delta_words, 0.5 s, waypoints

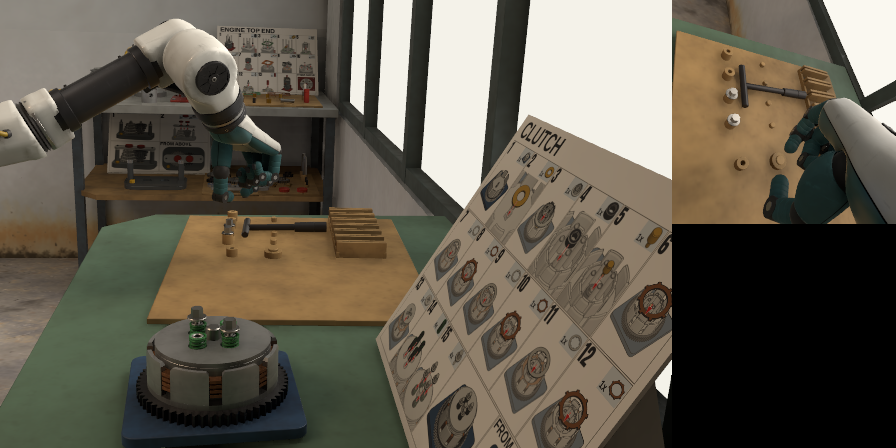R -127 281 1070, -2 100 0, 49 1 87, 13, tips 17 27 107, 17 66 108, 6 43 74, -10 40 66, -21 39 59. Base. Camera 1175, 1 28 96, 100 -4 0

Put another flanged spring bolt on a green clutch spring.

R left 31 down 30 away 121 ccw 1 tipright 1 open 1t500500500i500500500m500500500r500500500l500500500 B500500500
